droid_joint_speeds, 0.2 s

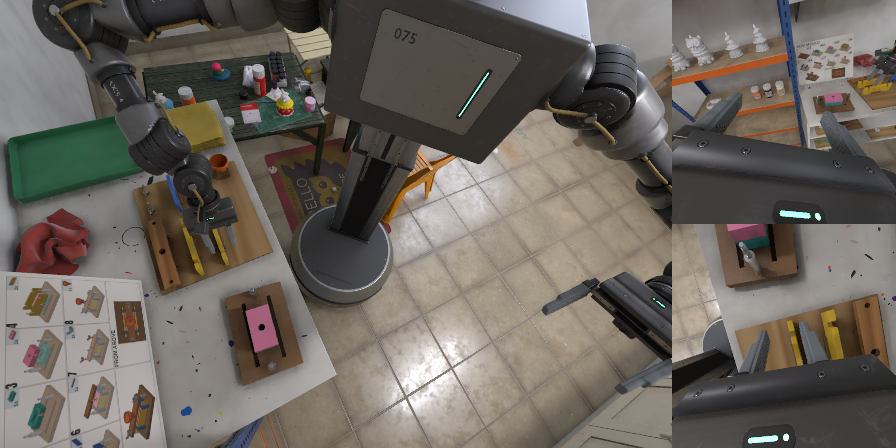R joints 61 67 -101 121 -33 -28 -99, 410 -326 113, 31 27 -91, 67 -74 0, 43. L joints -8 65 28 134 -48 9 -123, 463 328 452, 65 -71 -28, -75 -53 -39, 110. Torso joints 904. Camera 625 -62 862, -45 -1 -89, -30 94 14

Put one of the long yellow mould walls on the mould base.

[-0.19, 0.59, -0.15, 0.10, 0.41, 0.27, -0.61, 0.64, 0.00, 0.00, 0.00, 0.00, 0.00, 0.00, 0.00, 0.00, 0.000]
